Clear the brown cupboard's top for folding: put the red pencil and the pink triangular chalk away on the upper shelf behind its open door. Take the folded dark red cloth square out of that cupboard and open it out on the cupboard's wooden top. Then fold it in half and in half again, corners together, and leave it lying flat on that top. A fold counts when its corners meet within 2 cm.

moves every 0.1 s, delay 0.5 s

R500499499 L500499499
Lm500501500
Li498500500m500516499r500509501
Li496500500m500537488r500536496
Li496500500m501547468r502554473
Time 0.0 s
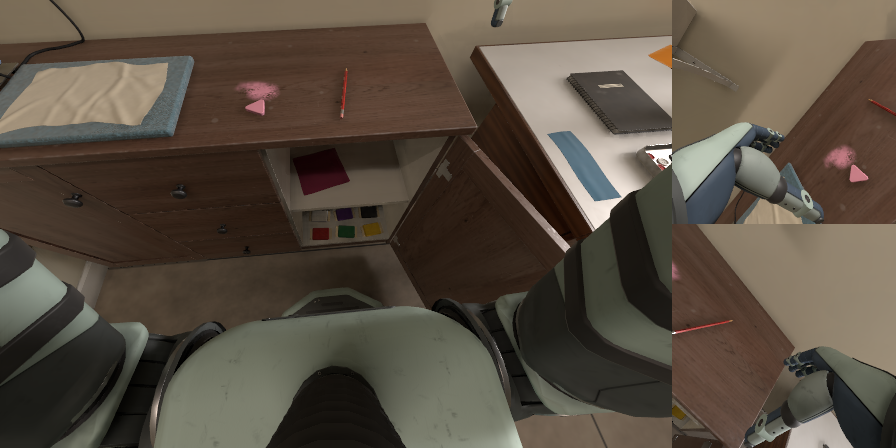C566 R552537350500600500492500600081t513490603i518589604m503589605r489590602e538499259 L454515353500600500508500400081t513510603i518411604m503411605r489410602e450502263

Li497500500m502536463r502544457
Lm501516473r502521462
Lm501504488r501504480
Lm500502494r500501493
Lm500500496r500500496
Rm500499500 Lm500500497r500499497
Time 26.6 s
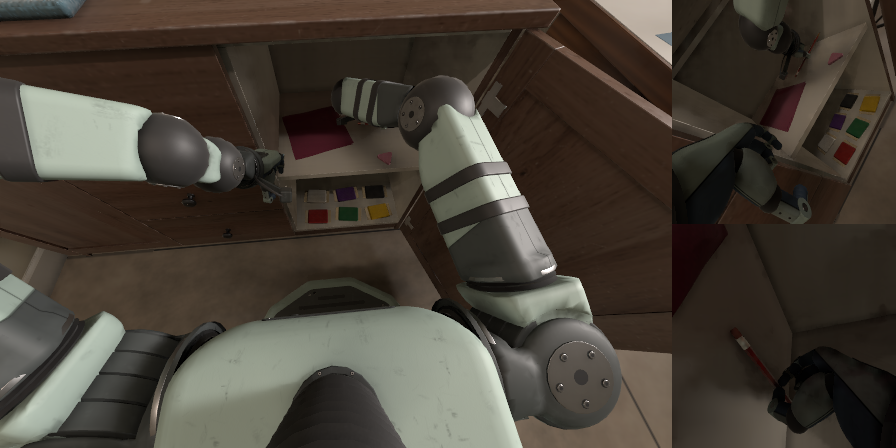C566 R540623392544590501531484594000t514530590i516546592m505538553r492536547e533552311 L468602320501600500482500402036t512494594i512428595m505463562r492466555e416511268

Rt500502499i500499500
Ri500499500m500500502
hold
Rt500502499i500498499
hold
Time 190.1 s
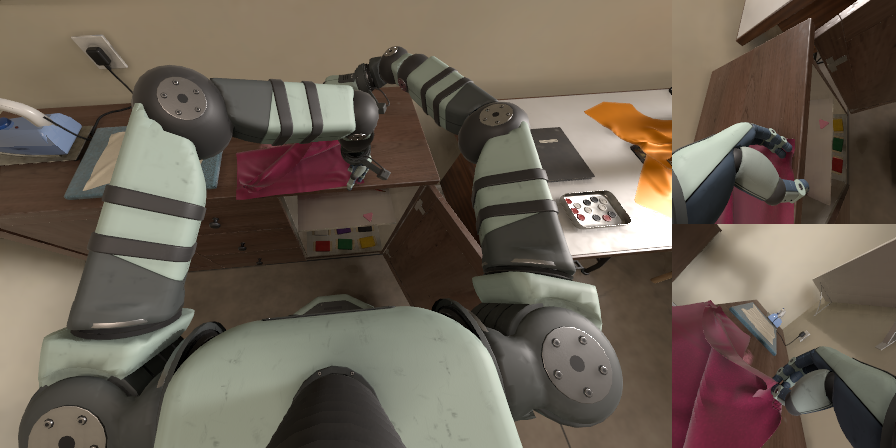C566 R494607384458591503410458508000t513538601i519547604m504546603r491536547e560564314 L512626338476594475452466419039t512487604i520435606m506434605r492466555e459542300

L466491493507506491500i500501500m500501500e441498497
L467492492507507490500t500496500i500503500m500503500r500500499
L472494492507507491500t500500501i500502500m500501500r500500499
L480496494505505493500t500497500i500503500m500502500
L487496496503503496500t500502500i500501500m500499500r500500501
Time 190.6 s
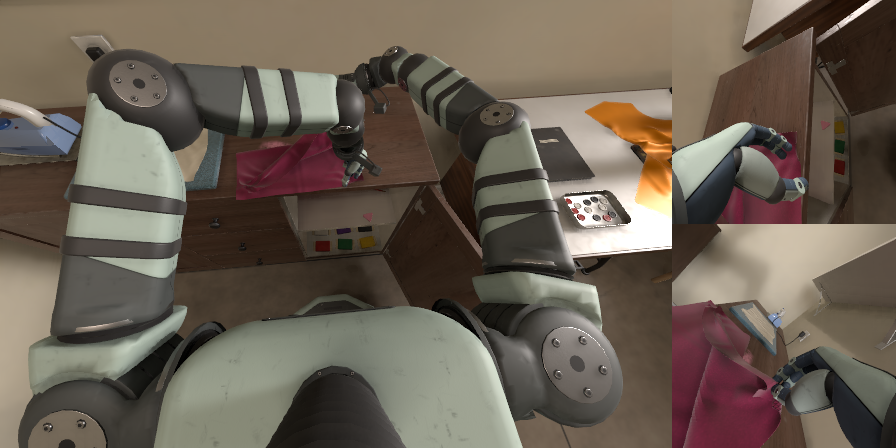C566 R494607383458591503410458508000t513538601i519547604m504546603r491536547e560564314 L508621338479595478448470420035t513483604i520435606m506437605r492466555e450538299

L494498498501501498500
Lm500499500
hold
hold
R501499496500501499500 L496498500t500501500i500499500
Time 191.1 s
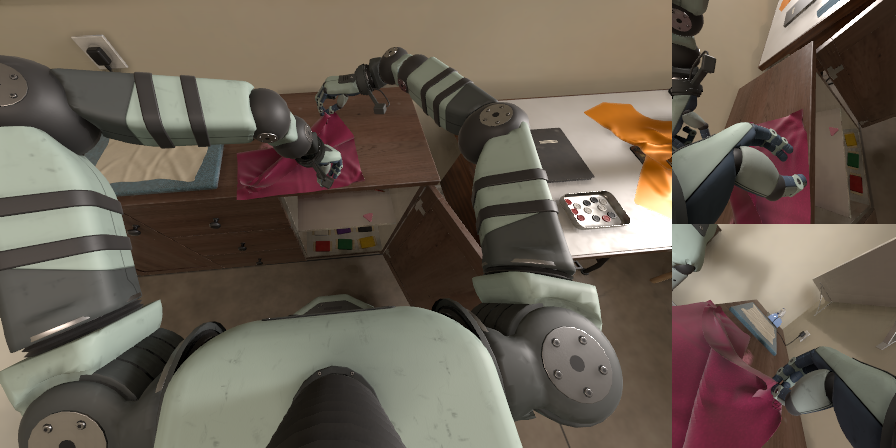C566 R494607383458591503410458509000t513538601i519547604m504546603r491536547e561564314 L494618335493599492436489424029t513481605i520439605m506440605r492466555e424538296

R502499494500502497500 L491497501501501500500t500502500i500498500m500499500
R505498492500504495500 L484493503501503499500
R506498490499506493500 L478490506501504499500m500498500
R507498488499508491500 L471487509501504499500t500501500i500499500
R507499486498509489500 L468486510501505499500
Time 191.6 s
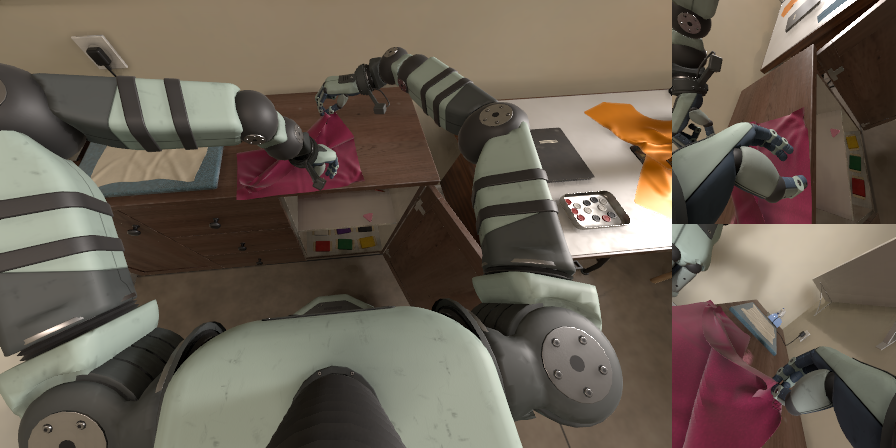C566 R494607383458591503410458509000t513538601i519547604m504546603r491536547e560564314 L492617335494600492435491424030t513482604i520439605m506439605r492466556e421538295

R507499485498509488500 L467486510501505499500
R507500484497509487500 L467488511501506499500
R506500483496509486500 L469490513502506499500
R506501483495509486500 L471491515502505499500e486508493
R505501482495508485500 L475492516501505498500e490508496
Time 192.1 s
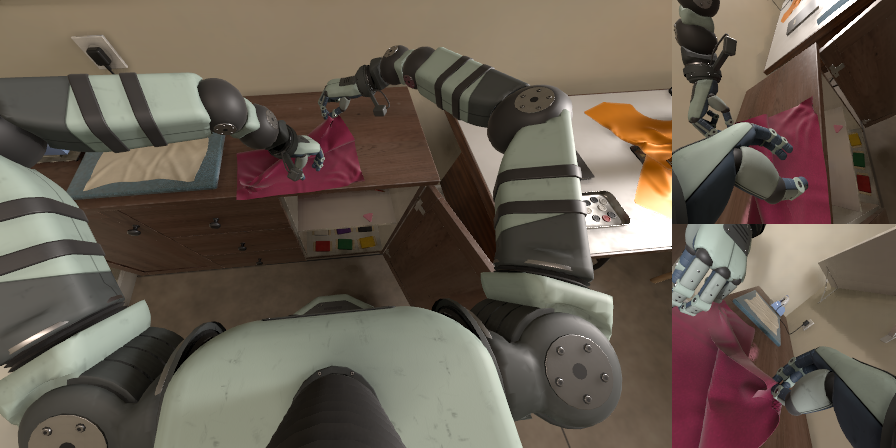C566 R497607379469595506407469519000t513538601i519547604m504546603r491536547e567556312 L482613339495600494431493428034t512484604i520437605m506437605r492466556e413538291

R506502482494508485500 L478495517501505498500
R506503482493508485500 L479497517501505499500
R507504483493508485500e481490499 L480498516501505499500
R506505484493508485500 L483498514501504499500
R506507485494507485500 L487498513501503499500
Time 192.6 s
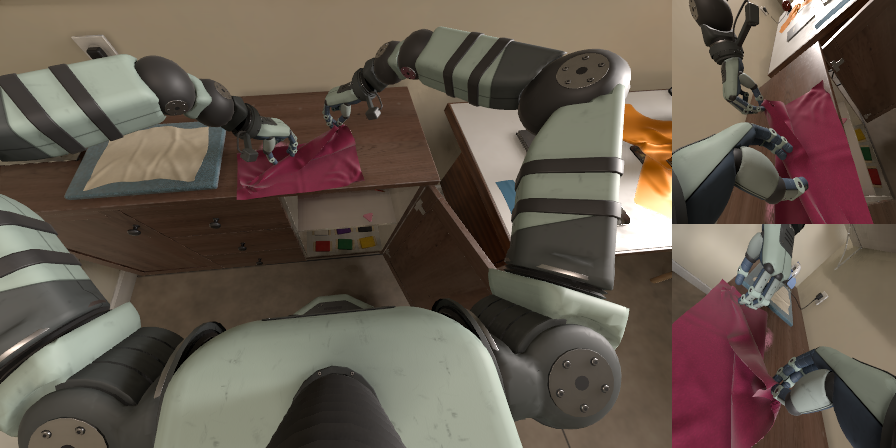C566 R501608371493600502407493535000t513538601i519547604m504546603r491536547e569544308 L466607346497600497424496435034t512484604i520437605m506437605r492466556e402539284

R505509485493506486500 L493499511501502499500
R505510486492505486500 L498501509501502500500
R504511487492504487500 L502503507
R504513488493503488500 L503504507
R504512489493503489500t501509497 L504504506
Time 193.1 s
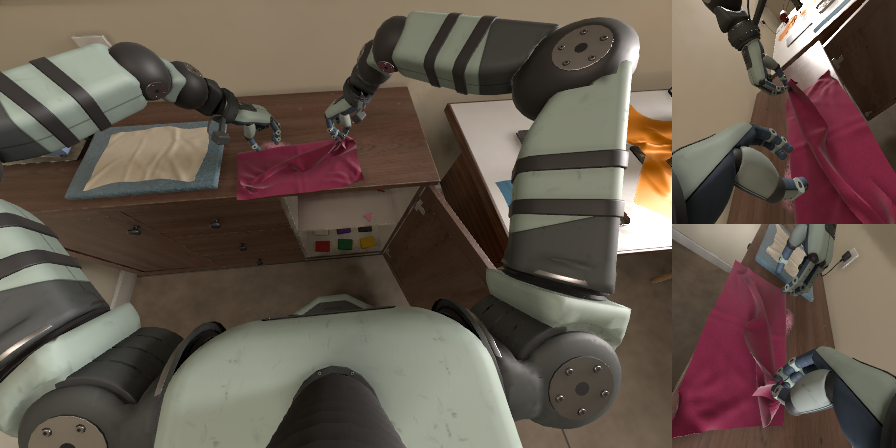C566 R505610362519597488415523547000t513538601i519547604m504546603r491536547e561536306 L456606355500600499419499442034t512484604i520437605m506437605r492466556e400541284

R503509492494503490500 L504502505
R502505494496502493500i499493498 L503501503
R501503495498501496500t501509496m500495498
L502500500
Ri499492497
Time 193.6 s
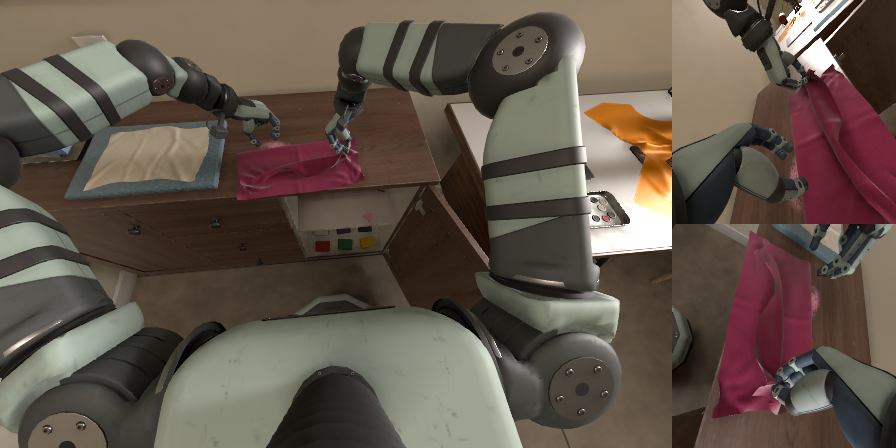C566 R508616355540588474427548549000t513539601i519548604m504546603r491536547e548536307 L455608360500600500417500444034t512484604i520437605m506437605r492466556e403542287

Rt501510496 L501499499
Rm500495498
hold
Rm500494498
R502500499i498492497m500494497
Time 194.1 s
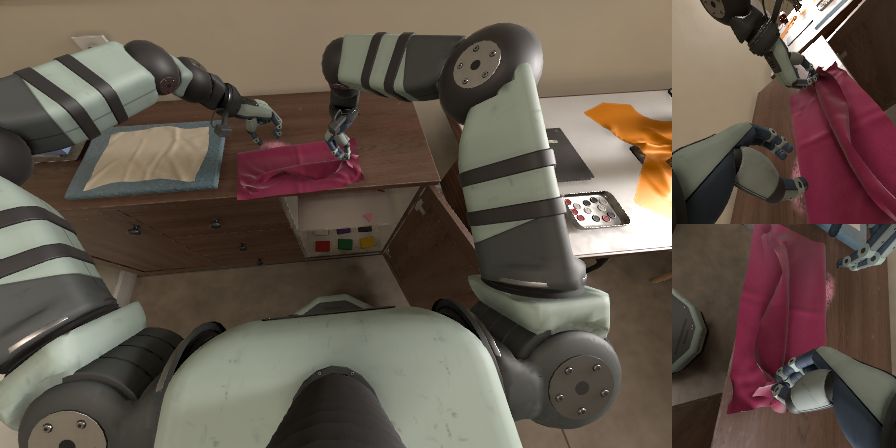C566 R508618353547582468433557548000t513539602i519548605m504546604r491536547e540538307 L456608362500600500418500443034t512484604i520437605m506437605r492466556e405543288

L502499499
R502500499499500500500
Ri499491497
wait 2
R502501498t501511495m500494497 L504500500t500497500i500503500m500503500
R502503497 L508502502500501500500t500495500m500502500r500500499
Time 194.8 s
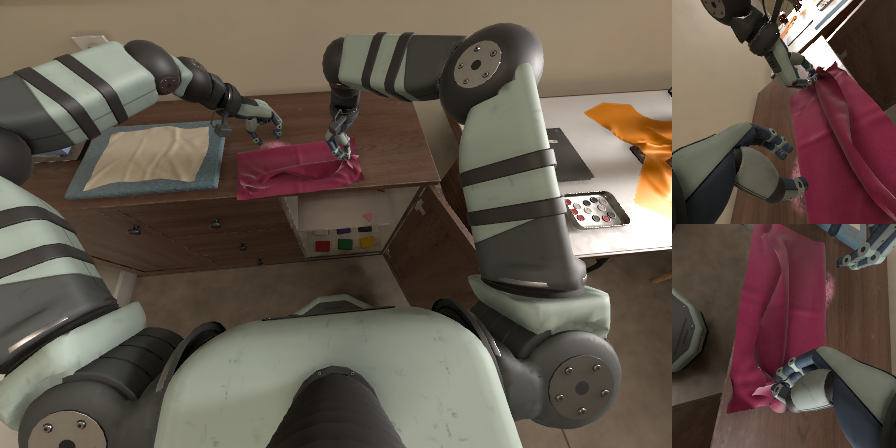C566 R508618353547582468433557548000t513539602i519548605m505546604r491536547e540538307 L456608362500600500418500443034t512484604i520437605m506437605r492466556e405543288

R503506495 L513506504500503500500t500499500i500501500r500500499
R504509494 L516509506500504500500t500497500i500503500m500503500r499500500
R505510494501500501500 L520510507500505500500t500496500i500505500m500505500r500500501
R504509494 L522510507500504500500t500498500i500503500m500503500
R503508495502500503500 L523511507500503500500t500495499i500503499m500503499r500500499
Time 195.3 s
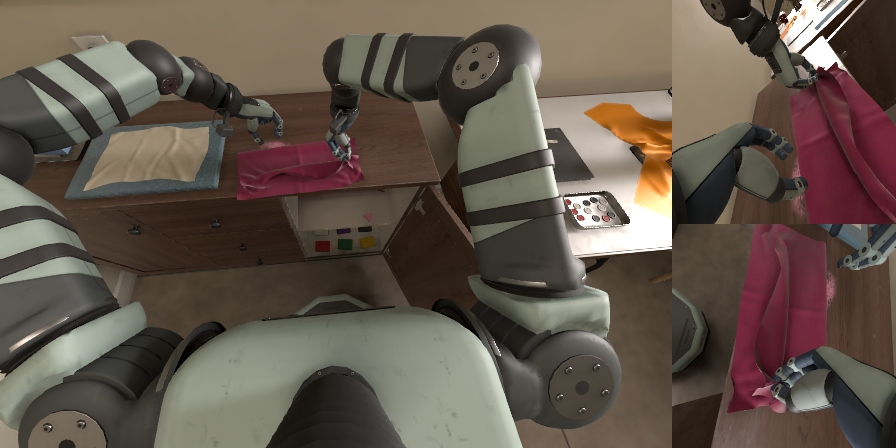C566 R509619353547582467433557547000t514539602i520547605m505546604r491536547e540538307 L457609362500600500417500444032t513483604i520438605m506438605r492466556e405543289

R502508497504500505500 L522512506t500499500i500501500m500501500r500500499
R502507498505501507500 L521512505t500497500i500502500m500502500
R502505498506500509500 L521511505t501492498i499504499m499504499r500500499
R502503498507500511500 L521510504t500501500i500501500m500501500r500500501
R502502499509500513500 L520511502t500502500i500499500
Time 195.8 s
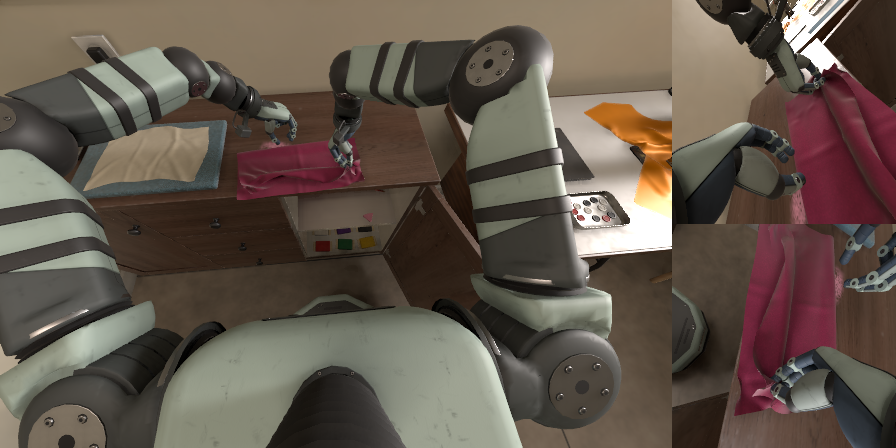C566 R510624351546583468432556548000t514539602i520547605m505546604r491536547e544539308 L466614366500600499414500450023t513479604i520443605m506443605r492466556e412546294

R502501499510500515500e540508498 L518512502t499504501m500498501
R501501498511500516500 L516513502
R501501498510500515500 L513512501
R501501498510500514500 L509511500
R501500498509500513500 L504510500
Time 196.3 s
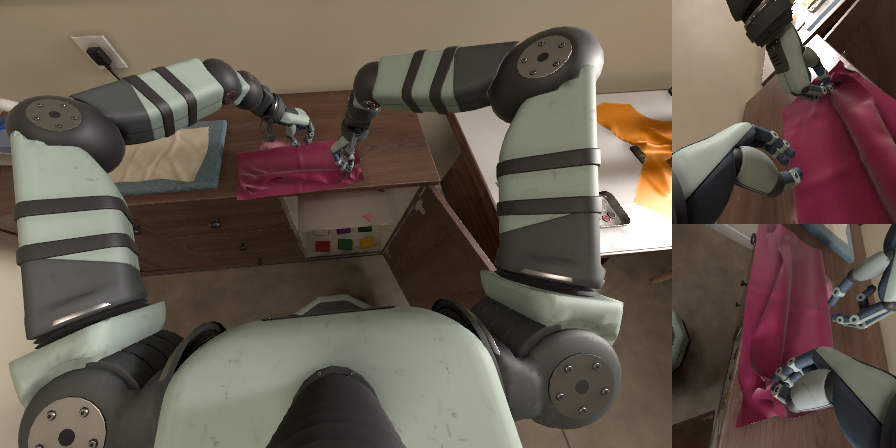C566 R510627351532592477425540553000t514539602i520547605m505545604r491536547e556539308 L477620369500600499413500450015t513474604i519446605m505446605r491466555e421550299

R501501498508500512500 L500508500
R500501499506500509500 L499505500
R500501499504500506500 L499503499
hold
L499501498
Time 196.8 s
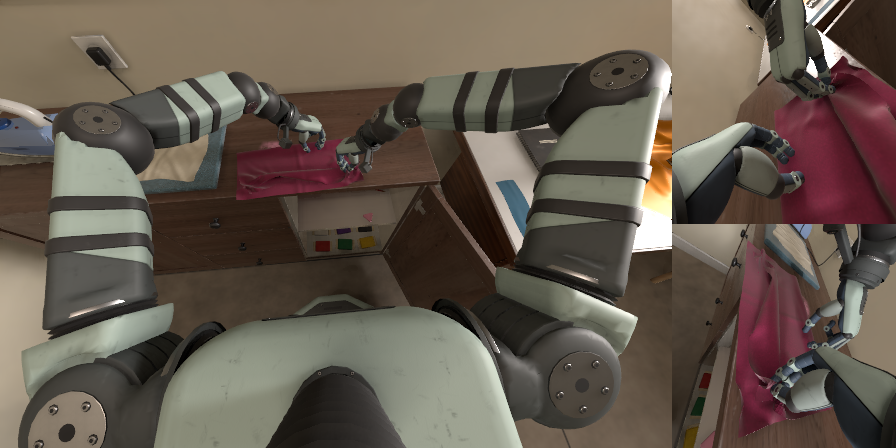C566 R510628351507600496419508558000t514539602i520547605m505545604r491536547e576543305 L484627370500600499413500450020t512477604i520444605m505444605r491466556e426554302

hold
hold
hold
hold
R498500499 Lt501500500
